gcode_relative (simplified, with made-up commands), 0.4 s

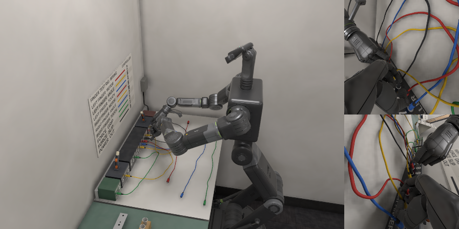R 580 -237 30, 61 6 -79, -1 100 7, 0, tips 20 37 105, 22 52 107, 6 44 65, -10 41 58, -21 41 53. L 548 -78 55, 61 20 -76, 0 97 24, 7, tips 18 -31 107, 18 -63 108, 6 -43 74, -10 -40 66, -22 -39 59. Base. Camera 14 1551 1296, 20 -83 -53, -97 -23 -1

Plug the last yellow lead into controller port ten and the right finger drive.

T1 G91 G1 X-6.4 Y0.7 Z-1.9
T1 M100 (thumb) -0.5 -9.4 3.2
T1 M100 (index) -1.7 12.0 3.0
T1 M100 (middle) 0.0 -0.5 4.6
T1 M100 (ring) 0.1 0.2 2.9
T1 M100 (little) -0.4 -0.6 2.2
T2 G91 G1 X-13.8 Y-0.1 Z6.9 A0.0 B0.0 C0.0 S8.3
M100 (base) 0.2 0.0 0.0
